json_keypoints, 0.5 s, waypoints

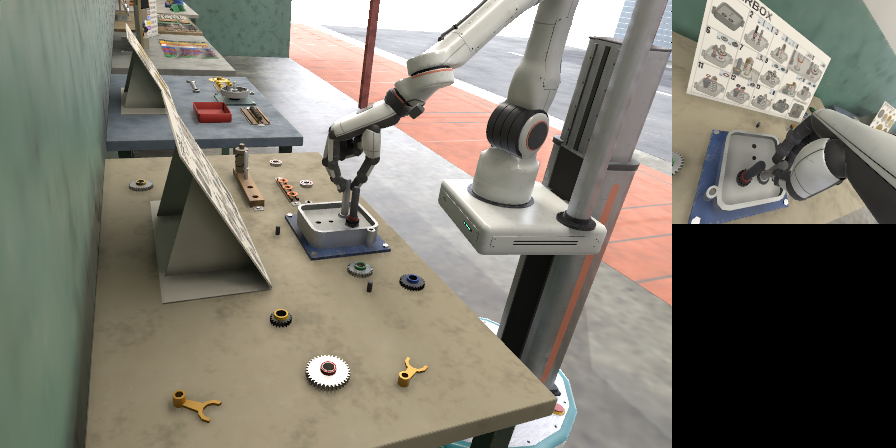R 493 100 115, 1 -1 -100, 95 -32 2, 6, tips 22 51 176, 34 78 178, 9 78 178, -14 61 80, -31 60 72. Base. Camera 725 1117 534, -19 -87 -45, -98 16 9
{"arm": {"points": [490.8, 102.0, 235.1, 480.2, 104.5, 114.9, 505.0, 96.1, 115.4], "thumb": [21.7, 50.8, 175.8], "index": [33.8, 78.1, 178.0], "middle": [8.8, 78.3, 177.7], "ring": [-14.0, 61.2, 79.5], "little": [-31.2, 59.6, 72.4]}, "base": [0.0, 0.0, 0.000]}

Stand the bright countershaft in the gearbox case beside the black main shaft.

{"arm": {"points": [490.7, 101.9, 233.1, 478.4, 105.2, 112.8, 507.0, 95.4, 113.4], "thumb": [21.6, 48.4, 176.1], "index": [33.9, 80.9, 178.1], "middle": [8.8, 80.8, 177.8], "ring": [-14.2, 61.6, 79.2], "little": [-30.6, 59.6, 72.4]}}
